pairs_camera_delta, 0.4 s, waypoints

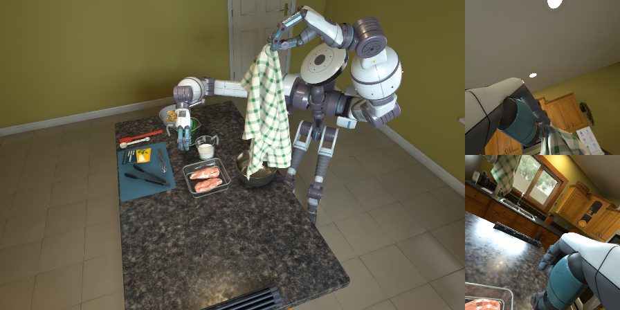R -222 -52 1426, 2 93 36, -3 36 -93, 50, tips 21 23 153, 30 93 155, 5 94 154. L 120 -314 820, -86 38 34, 51 52 69, 0, tips 18 -48 153, 31 -64 155, 6 -58 152. Camera 1156, -3 -76 -65

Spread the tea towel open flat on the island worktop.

R: position x=+0 y=+0 z=+0 grip=+1 thumb thumb_x=+0 thumb_y=+0 thumb_z=+0 | L: position x=-1 y=+5 z=-11 rotation rx=-0.2 ry=-1.7 rz=-0.5 thumb thumb_x=+7 thumb_y=-36 thumb_z=-17 index index_x=-4 index_y=+28 index_z=-13 middle middle_x=+0 middle_y=+6 middle_z=-3
